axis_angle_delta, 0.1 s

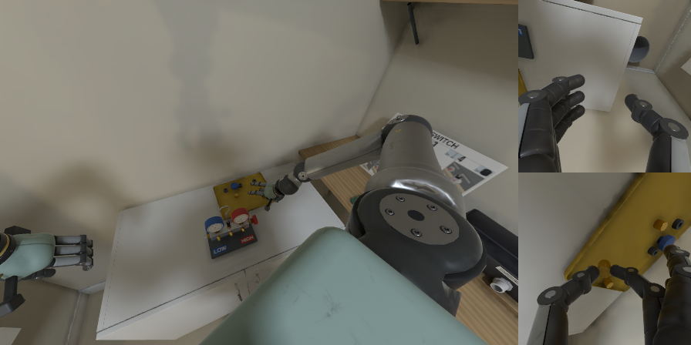R 484 -403 66, 52 1 -86, 74 50 45, 12, tips 0 -16 144, 23 80 144, 0 14 146, -23 88 140. L 501 211 319, 19 -4 -98, 19 98 0, 52, tips 0 36 145, 23 -34 147, 0 -34 147, -23 -34 147. Base. Head -40 46. Camera 117 -53 759, 53 -45 -72, -64 -77 0

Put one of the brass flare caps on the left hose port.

right position: -2.3 0.7 0.4; rotation: -0.05 -0.99 -0.15 10.1; gripper: 0.0; thumb: 0.0 1.3 -0.6; index: 0.0 -0.2 0.1; middle: 0.0 -2.1 -0.9; ring: 0.0 -0.5 0.3
left position: 0.0 0.0 0.0; gripper: 5.2; thumb: 0.0 0.0 0.0; index: 0.0 0.0 0.0; middle: 0.0 0.0 0.0; ring: 0.0 0.0 0.0
base: 0.0 0.0 0.0
head: 0.1 0.0
